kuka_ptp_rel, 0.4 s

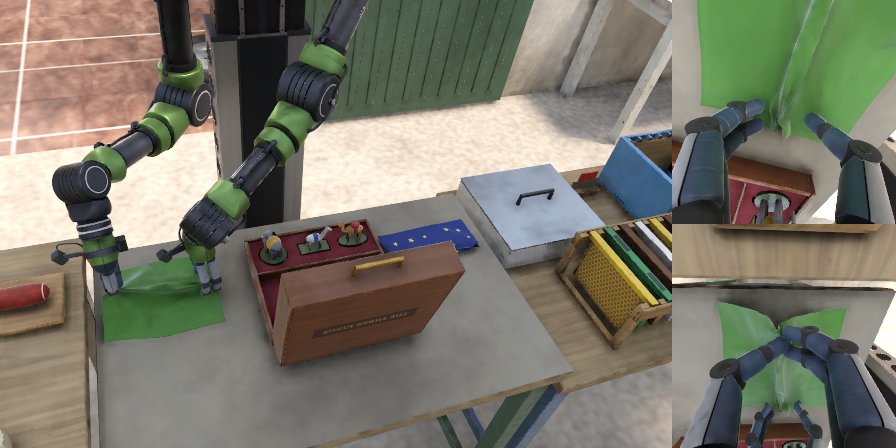R joints 39 -8 109 27 -74 134, 401 -421 62, -3 0 -100, -99 -10 3, 0, tips 0 -4 141, 12 7 144, -12 6 144. L joints -50 38 39 34 -96 61, 401 -244 31, 3 0 -100, -97 -22 -3, 43, tips 0 31 146, 12 -29 147, -12 -29 147. Torso joints 716. Base. Camera 1184 -293 985, -65 28 -71, 32 94 9

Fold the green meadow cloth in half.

L: PTP_REL {A1 0.02, A2 1.78, A3 -5.22, A4 -0.13, A5 2.86, A6 -1.93}
L: GRIP(44.0)
